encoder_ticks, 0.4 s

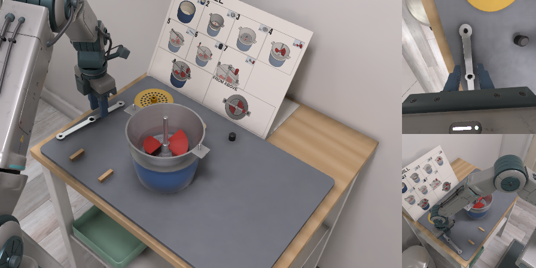R joints -28 52 8 87 -9 42 46, 546 318 41, 0 0 -100, -12 -99 0, 32. Torso joints 530. Base. Camera -14 -419 857, 58 41 -71, 62 -78 5
1727,2645,2134,3035,1944,2521,2576,32,530,0,0,2048

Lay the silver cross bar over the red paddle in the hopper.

1725,2660,2131,3035,1942,2504,2577,32,530,0,0,2048
